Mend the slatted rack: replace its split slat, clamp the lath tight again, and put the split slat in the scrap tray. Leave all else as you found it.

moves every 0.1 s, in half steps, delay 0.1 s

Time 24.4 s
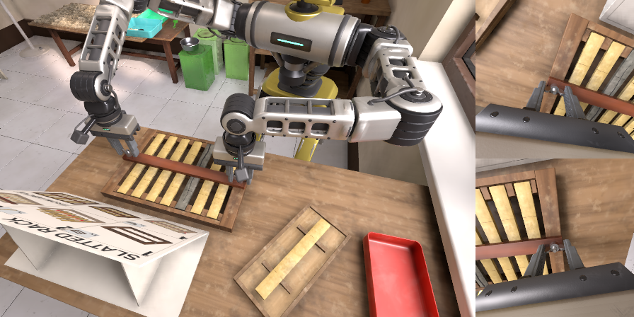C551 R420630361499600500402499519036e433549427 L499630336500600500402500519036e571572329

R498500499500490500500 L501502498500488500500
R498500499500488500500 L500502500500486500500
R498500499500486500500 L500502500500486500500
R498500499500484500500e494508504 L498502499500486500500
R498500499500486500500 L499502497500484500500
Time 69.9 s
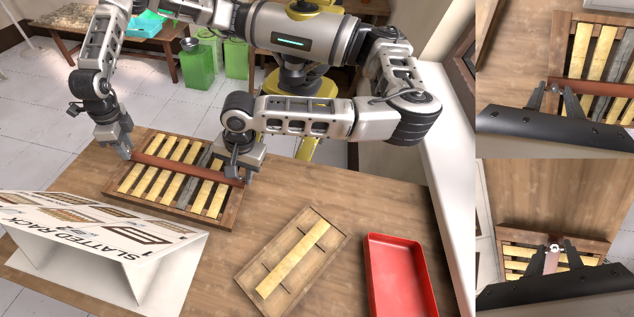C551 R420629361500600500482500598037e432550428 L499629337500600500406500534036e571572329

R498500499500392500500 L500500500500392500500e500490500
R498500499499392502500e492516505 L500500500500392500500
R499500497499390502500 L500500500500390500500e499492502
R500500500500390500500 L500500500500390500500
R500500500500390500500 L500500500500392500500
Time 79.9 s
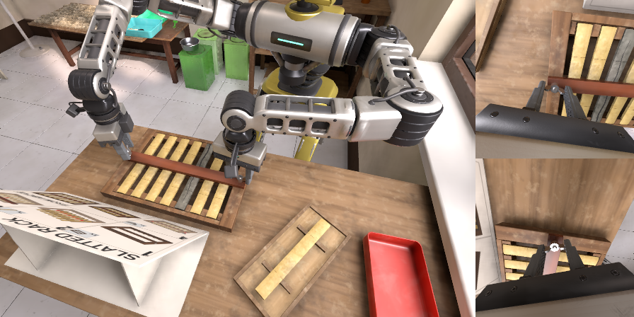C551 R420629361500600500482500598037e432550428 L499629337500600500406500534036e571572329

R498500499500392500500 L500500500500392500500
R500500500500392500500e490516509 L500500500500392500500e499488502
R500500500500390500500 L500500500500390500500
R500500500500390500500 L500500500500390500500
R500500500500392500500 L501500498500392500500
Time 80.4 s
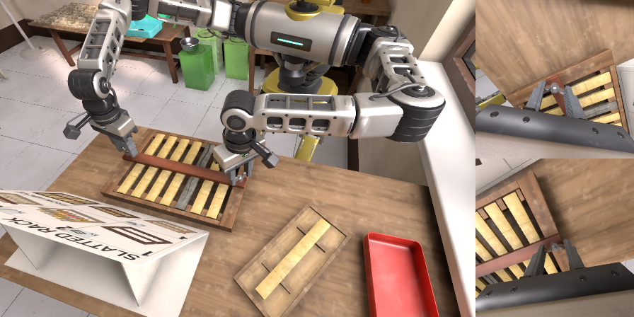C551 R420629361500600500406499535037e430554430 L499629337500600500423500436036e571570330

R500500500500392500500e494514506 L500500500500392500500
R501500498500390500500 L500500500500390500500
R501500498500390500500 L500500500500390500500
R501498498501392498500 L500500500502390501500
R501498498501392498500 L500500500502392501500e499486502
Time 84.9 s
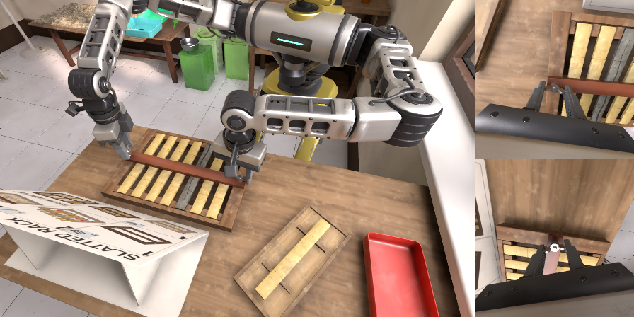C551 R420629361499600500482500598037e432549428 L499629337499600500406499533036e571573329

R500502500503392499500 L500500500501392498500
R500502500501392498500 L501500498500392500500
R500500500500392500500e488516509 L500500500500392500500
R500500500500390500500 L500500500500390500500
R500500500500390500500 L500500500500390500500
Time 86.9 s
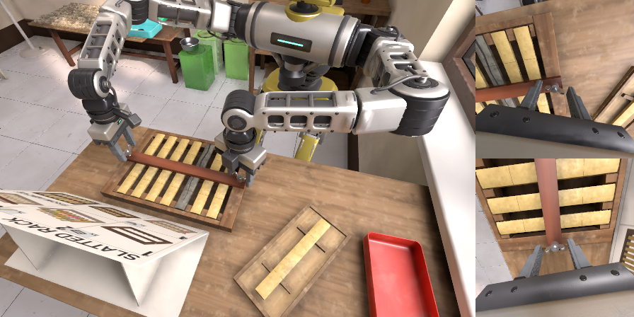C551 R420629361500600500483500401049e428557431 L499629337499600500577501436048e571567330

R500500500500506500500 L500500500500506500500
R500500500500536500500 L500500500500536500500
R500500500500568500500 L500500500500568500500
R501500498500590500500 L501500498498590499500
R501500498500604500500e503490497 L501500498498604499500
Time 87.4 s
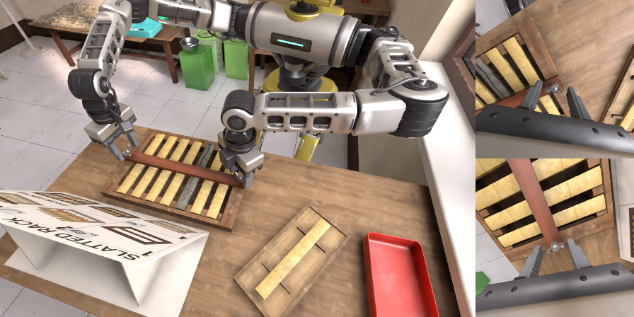C551 R420629361500600500457500410049e429556431 L499629337500600501557501418048e571568330

R500500500500608500500 L500500500500608500500
R500500500500608500500 L497500501500608500500
R500500500500610500500 L500502500500610500500
R500498500498610499500e504490499 L500500500500610500500
R500500500497608501500 L500500500500608500500
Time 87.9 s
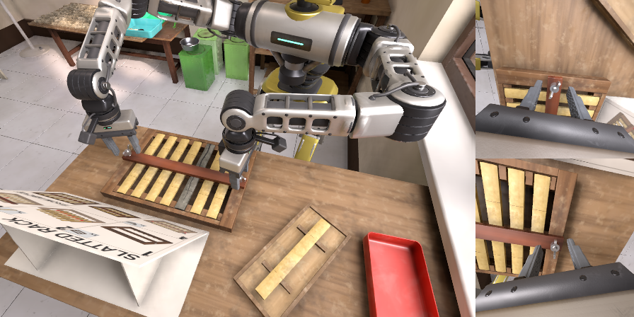C551 R420629361500600500400500500049e431553429 L499629337500600500450500413048e571570330

R499500502500608500500 L499500502500608500500
R502500501500610500500 L500500500500610500500
R500500500500610500500e509486493 L500500500500610500500
R500500500500608500500 L500500500500610500500
R498500499500608500500e501500498 L500500500500608500500
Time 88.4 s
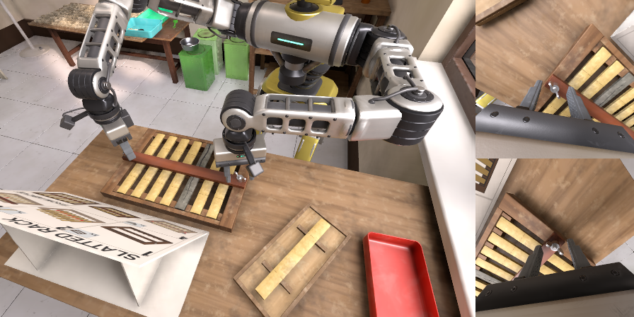C551 R420629361500600500449500586049e433549428 L499629337500600500400500499048e571572329

R500498500500600500500 L501500498500598500500
R499500502500584500500e497506503 L500500500500584500500
R503500499500548500500 L502500501500550500500
R500502500500516500500 L500500500
hold
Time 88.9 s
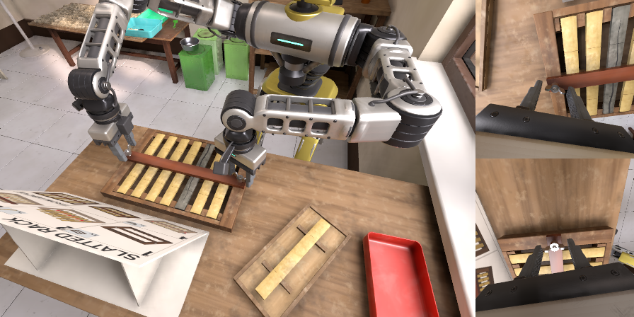C551 R420629361500600500517500598049e433549428 L500629337500600500423500564048e571573329

L500500500500500500500
hold
R500500500500500500485 L500500500500500500485
hold
hold
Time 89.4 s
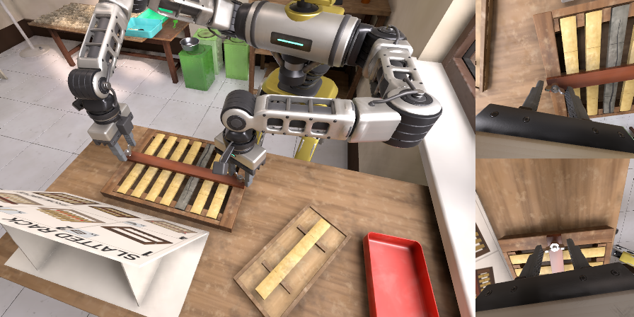C551 R420629361499600500518500598037e433549428 L499629337500600500424500565036e571573329

hold
R500500500500494500500 L500500500500494500500
R500500500500464500500 L500500500500464500500e500492500
R499500502500432500500e491514507 L500500500500432500500
R502500501500410500500 L500500500500410500500
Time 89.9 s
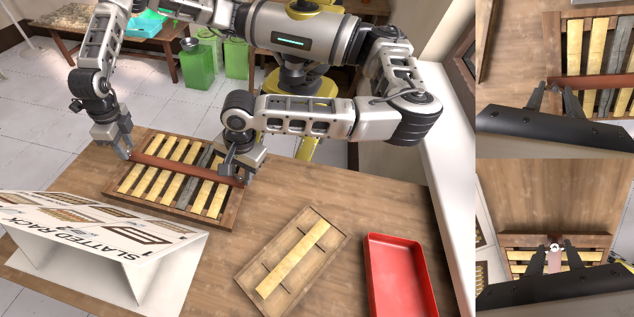C551 R420629361499600500499500600037e433549428 L499628337500600500413500549036e571572329

R500500500502398501500 L500500500500396500500e500492500
R500500500500392500500e489516507 L500500500500392500500
R500500500500390500500 L502500501500392500500
R500502500500390500500 L500500500500390500500e499492502
R500498500500392500500 L500500500500390500500
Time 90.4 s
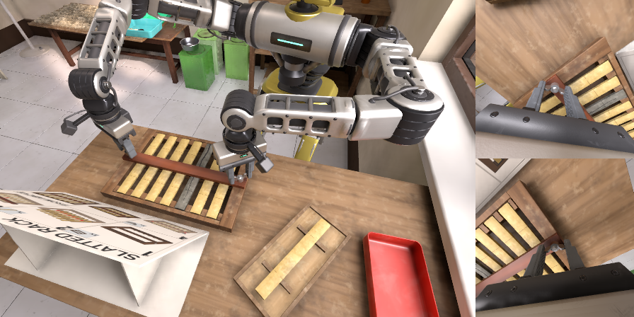C551 R420629361499600500422500562037e430553430 L499629337500600500407500463037e571572329

R500500500502392501500 L500500500500392500500
R500498500502390501500 L500498500500392500500
R500500500500390500500e492514505 L500500500500390500500
R500500500500392500500 L500500500500390500500
R500500500500392500500 L500500500502390501500
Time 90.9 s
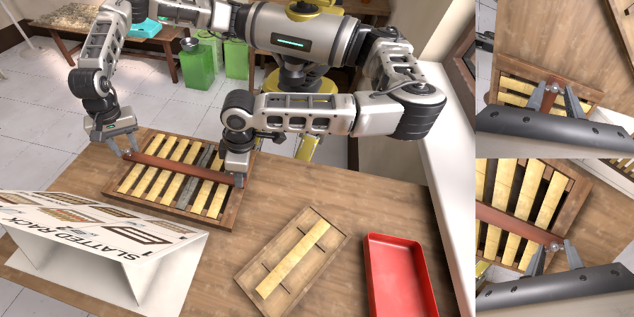C551 R420629361499600500407499463037e429557431 L499629337500600500485500401036e571569330

R500500500500392500500 L500500500502392501500
R500500500502400501500 L500498500500402500500
R500500500502416501500e501496496 L500500500500416500500
R500500500500450500500 L500500500500450500500
hold
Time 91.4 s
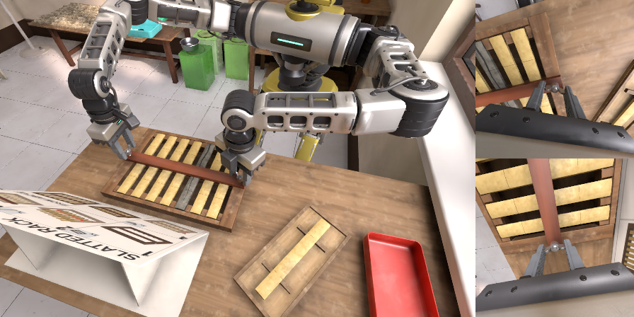C551 R420629361499600500475500403037e428558431 L499629337499600500572501430036e571568330

hold
hold
R500500500500500500512 L500500500500500500512
hold
hold
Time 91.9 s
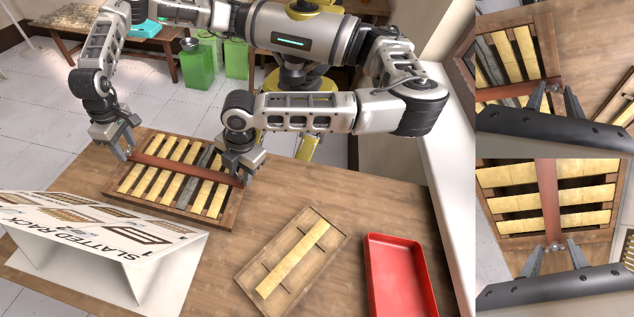C551 R420629361499600500483499402048e428557431 L499629337500600500577501436036e571568330

hold
R500500500500506500500 L500500500500506500500
R500500500500536500500 L500500500500536500500
R501498498500568500500 L500498500500568500500
R500498500500590500500 L500498500500590500500
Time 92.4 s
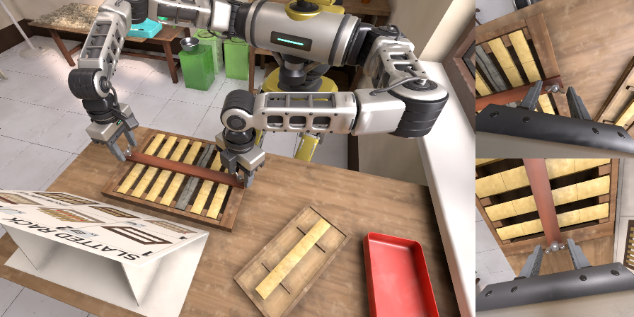C551 R420629361499600500464500407049e428557431 L499629337500600500563501422048e571568330

R500500500500604500500 L500500500500602500500
R500500500498608499500e505492498 L500502500500608500500
R500500500498608499500 L500502500500610500500e500500500
R499500502500610500500 L500500500500610500500
R500500500500610500500e506488494 L500498500500610500500
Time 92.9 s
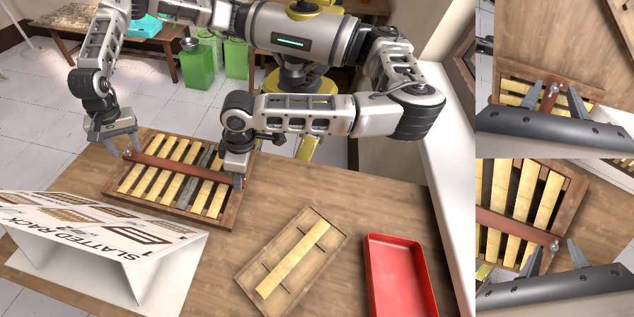C551 R420629361500600500402500479049e430554430 L499628337500600500470500405048e571570330

R501500498500608500500 L500502500500608500500
R500500500500608500500 L500500500499608502500
R500500500500610500500 L500500500499610502500
R500500500498610499500e508488495 L500500500500610500500
R500500500500608500500e505492498 L500500500500610500500
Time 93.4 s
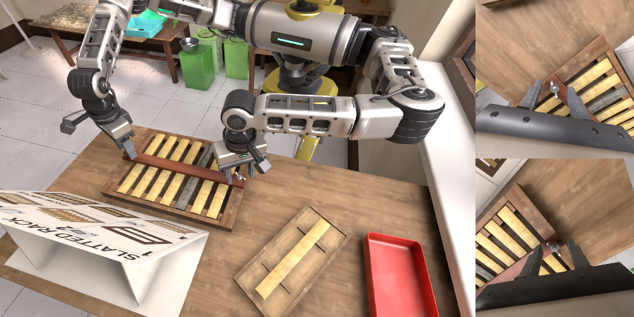C551 R420629361500600500433500574049e433549428 L499629337499600500402499478048e571571329

R502500501500606500500e500498500 L500500500500608500500
R501498498500600500500 L502500501500598500500
R500500500500584500500 L500500500500584500500
R500500500500550500500 L501500498500550500500
L500500500
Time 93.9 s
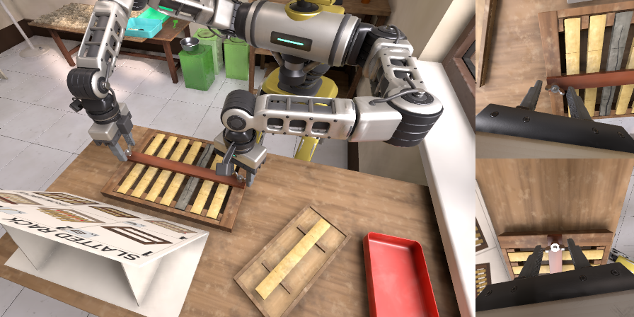C551 R420629361500600500515500599049e434547427 L499628337500600501422499562048e571573329

hold
hold
R500500500500500500485 L500500500500500500485
hold
hold
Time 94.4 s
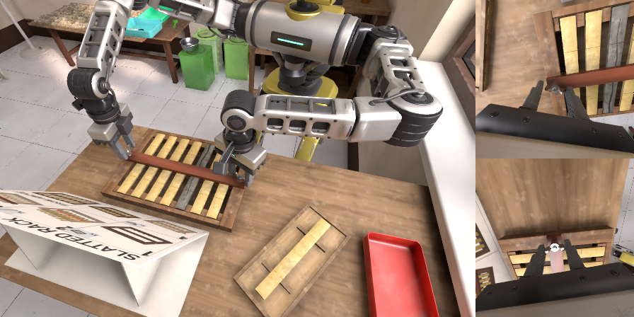C551 R420629361500600500518500598037e434547427 L499629337500600501424499564037e571573329

hold
R500500500500494500500 L500500500500494500500
R500500500500464500500e492510505 L500500500500464500500
R498500499500432500500 L500498500500432500500
R500500500500410500500 L500498500500410500500
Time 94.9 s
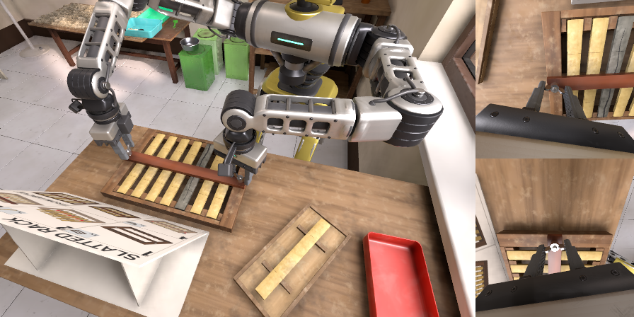C551 R420629361500600500499500600037e434548427 L499629337500600501413499549036e571573329

R500500500500398500500 L500498500500398500500
R500500500500392500500e488518509 L500500500500392500500e499488502
R500498500500390500500 L500500500501390498500
R500500500500390500500 L502500501501390498500
R502500501500392500500 L500500500500390500500
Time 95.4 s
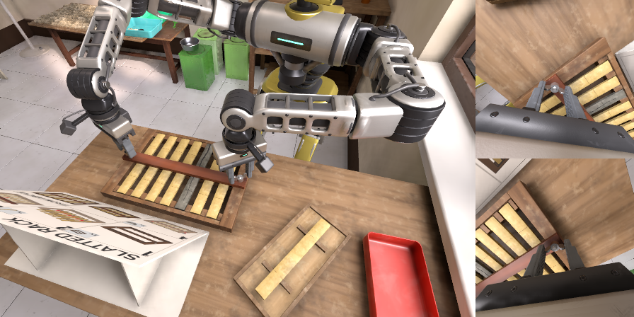C551 R420629361500600500416500554037e431552429 L499628337500600500411500454036e571571330

R502500501500392500500e490516509 L500500500500392500500
R499500502500390500500 L500500500500392500500
R499500502500390500500 L500500500500390500500
R500500500500392500500 L500500500500390500500
R500500500500392500500e494516504 L500500500500392500500
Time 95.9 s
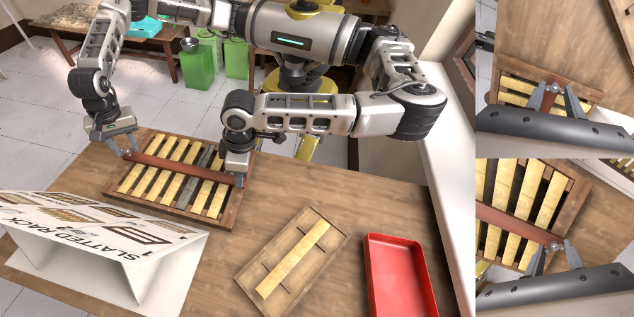C551 R420629361500600500411499454037e429555431 L499628337500600500496500400036e571569330

R500500500502392501500 L500500500500392500500e499488502
R500500500502400501500 L502500501500400500500
R500500500500416500500 L502500501500416500500
R500500500500452500500 L500500500501452498500
R500498500500484500500 L500500500501484498500
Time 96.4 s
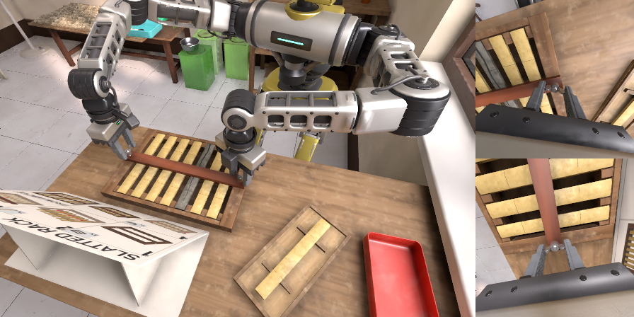C551 R420629361500600500480500402037e428558431 L499628337499600500575500434036e571567330

hold
R500500500
R500500500500500500514 L500500500500500500512
R500500500500500500512
hold
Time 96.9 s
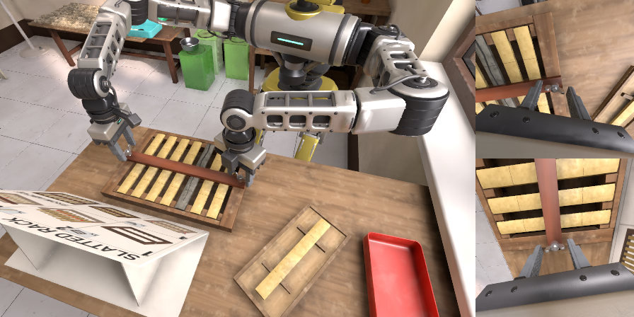C551 R420629361499600500483500402051e428558431 L499628337500600500577500436048e571567330

hold
R500500500500506500500 L500500500500506500500
R500500500500534500500 L500500500500536500500
R500500500500568500500 L500500500500568500500
R501500498500592500500 L500500500500590500500
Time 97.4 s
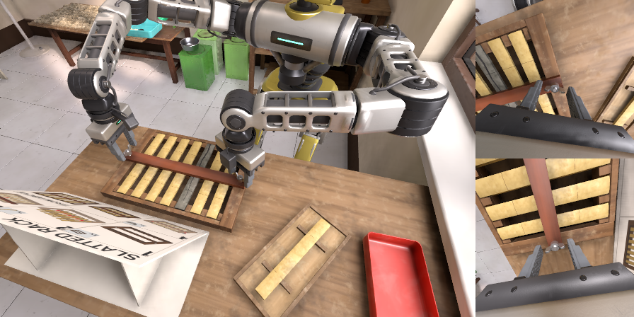C551 R420629361500600500465500406049e428557431 L499628337500600500563500422048e571567330

R500500500500604500500 L500500500499604502500
R500500500498608499500 L500500500500608500500
R500500500498608499500e505490498 L500500500500608500500
R500500500500608500500 L497500501500610500500
R500500500500610500500 L500500500500610500500
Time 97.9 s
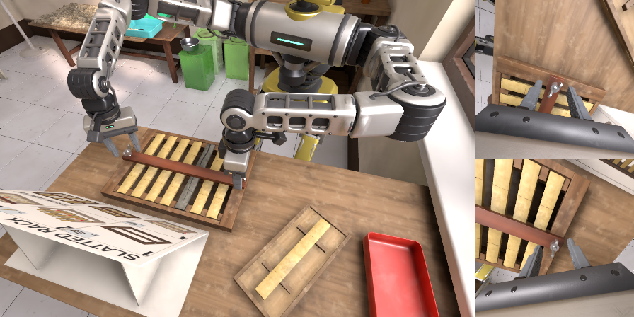C551 R420629361500600500402500479049e430554430 L499628337500600500470500405048e571570330

R500500500500610500500e506488496 L500500500500610500500
R500500500500608500500 L500500500500608500500
R499500502500608500500 L500500500500608500500
R500500500500610500500 L500500500500610500500
R500500500500610500500e511488493 L500500500500610500500
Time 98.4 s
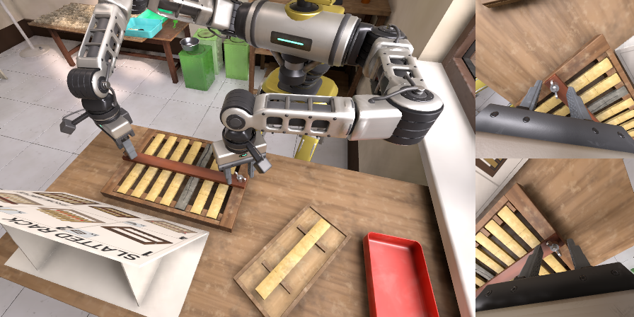C551 R420629361500600500425500566049e432550428 L499628337500600500405500468048e571572329

R500500500500606500500e502500501 L500500500500608500500e500498500
R500498500500598500500 L500500500500598500500
R500498500500584500500e500498500 L500498500500584500500
R501498498500550500500 L500500500500550500500
L500500500500516500500
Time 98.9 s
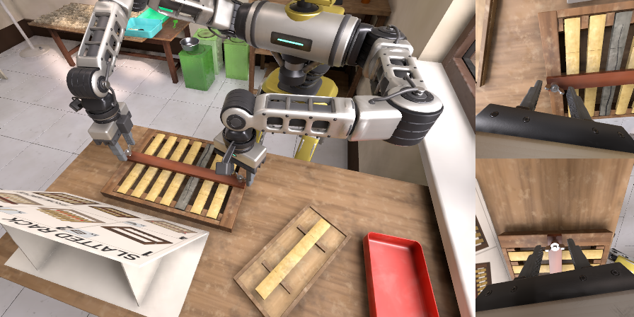C551 R420628361500600500515500599049e434548428 L499628337500600500422500562048e571572329

R500500500500502500500
R500500500
R500500500500500500485 L500500500500500500485
hold
hold
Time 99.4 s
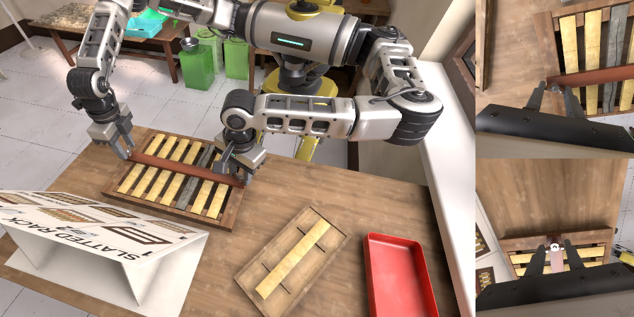C551 R420628361500600500518500598037e434548427 L499628337500600500424500565036e571572329

hold
R500500500500494500500 L500500500500494500500
R500500500500464500500 L500500500500464500500
R500500500500432500500 L500500500500432500500
R500502500500410500500e488516509 L500500500500410500500
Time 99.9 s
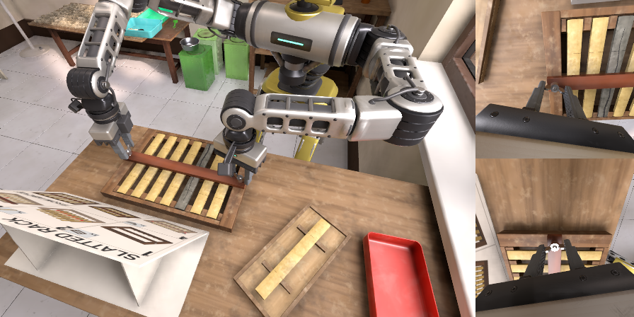C551 R420628361500600500499500600037e433549428 L499628337500600500413500549036e571572329

R499502502500398500500 L500500500500396500500
R499500502500392500500 L500500500500392500500
R500500500500390500500 L500500500500392500500
R500500500500390500500e492518505 L500498500500390500500
R500500500500392500500 L500498500500390500500
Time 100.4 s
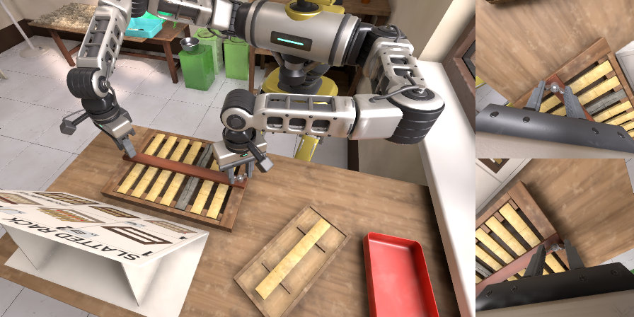C551 R420628361500600500416500554037e431552429 L499628337500600500411500454036e571571329

R500500500500392500500 L500500500500392500500e499488502
R500500500500390500500 L500500500500392500500
R500500500500390500500 L500500500500390500500
R500500500500392500500e492514505 L500500500502390501500
R500500500500392500500 L500500500500390500500
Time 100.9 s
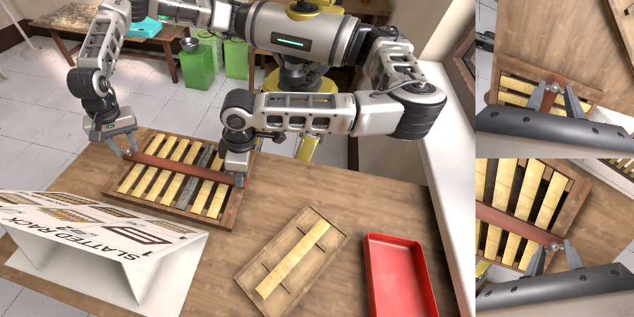C551 R420628361500600500411500454037e429556431 L499628337500600500495500400036e571569330

R500500500500392500500 L500500500500392500500
R500500500500400500500 L502500501500402500500
R500500500500416500500 L502500501500416500500
R500500500500450500500 L501500503501450498500
hold
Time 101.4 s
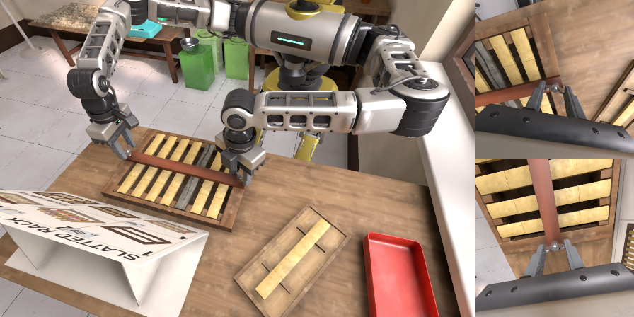C551 R420628361500600500480500402037e428558431 L499628337500600500575500434036e571567330

hold
hold
R500500500499500502515 L500500500500500500515
R500500500499500502512 L500500500500500500512
hold
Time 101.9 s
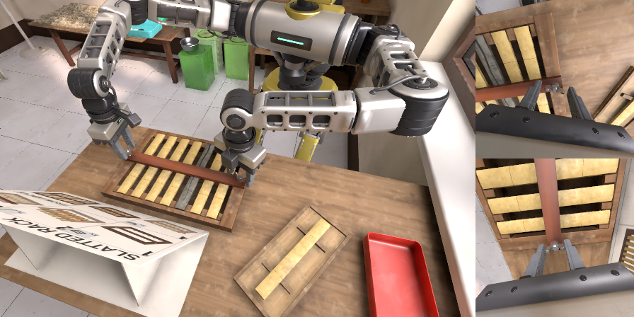C551 R420628361499600500483500402050e428558431 L499628337500600500577500436051e571567330

hold
R500500500500520500500 L500500500500520500500
R500500500500552500500 L500500500500554500500
R500500500500580500507 L500500500500582500500
R500500500500598500500 L500498500500598500500
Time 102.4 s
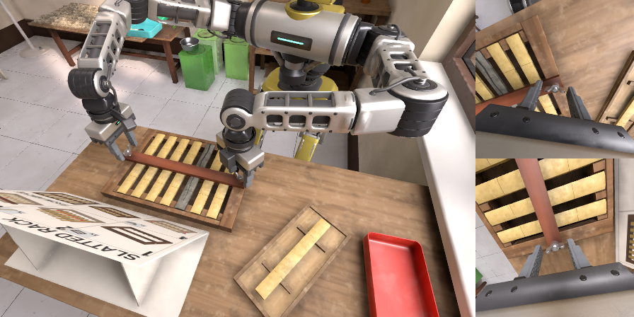C551 R420628361499600500457500410049e428557431 L499628337500600500557500418048e571568330

R501500498498606499500 L500500500500606500500
R501498498498608499500 L500502500502608501500
R500500500500610500500e506492496 L500500500500608500500
R500500500500610500500 L501500498500610500500
R500500500500608500500 L500500500500610500500e500500500
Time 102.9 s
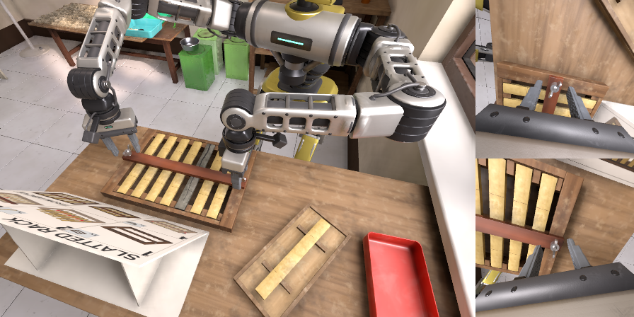C551 R420628361499600500401499489049e430553430 L499628337500600500460500408048e571570330

R500500500500608500500 L500500500500608500500
R500500500498610499500 L500500500500610500500
R500500500498610499500 L500500500500610500500
R500498500500608500500e510488495 L500500500500608500500
R500500500500608500500e503500499 L502500501500608500500
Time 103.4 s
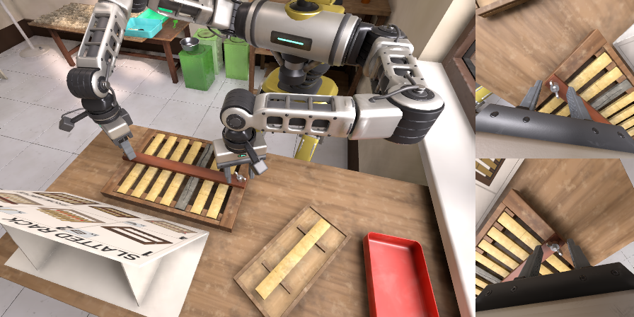C551 R420628361500600500440500580049e433549428 L499628337500600500401500488048e571571329

R499500502500604500500e499502502 L500500500500604500500
R499500502500594500500 L498500499500594500500
R500500500500568500500e501498498 L498500499500568500500
R501500498500532500500 L500500500500532500500
hold
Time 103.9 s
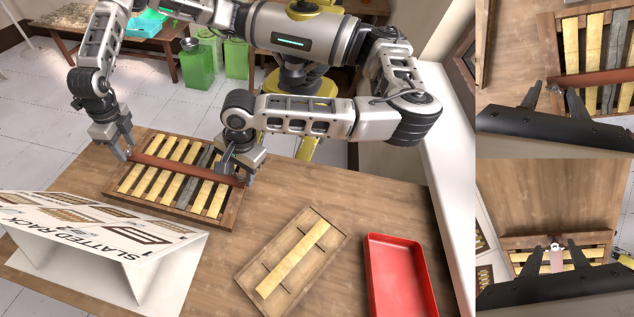C551 R420628361499600500517500599049e434548428 L499628337500600500423500564048e571573329

hold
hold
R500500500500498500485 L500500500500500500485
hold
R500500500500500500500
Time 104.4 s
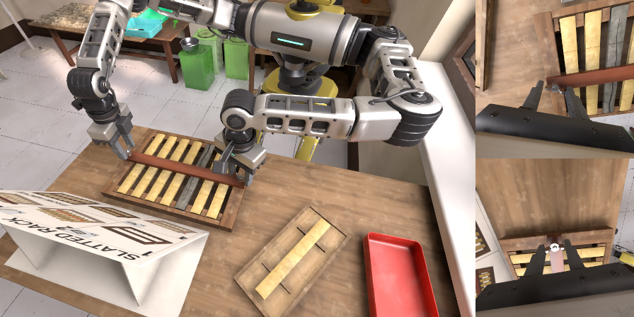C551 R420628361499600500517500598037e433548427 L499628337500600500424500565037e571573329

hold
R500500500500482500500 L500500500500480500500
R500500500500448500500 L500500500500448500500
R500500500500420500500 L500500500500420500500
R500500500500402500500 L500500500500402500500
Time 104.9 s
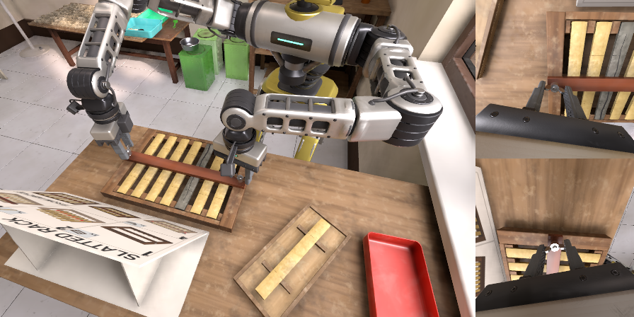C551 R420628361499600500491500600037e433549428 L499628337500600500409500542036e571573329

R500498500500392500500e488518509 L500498500500392500500e499488502
R500498500500390500500 L500498500500390500500
R502500501500392500500 L500498500500392500500
R502500501500392500500 L500500500500392500500
R500500500500390500500e492516505 L500500500500390500500
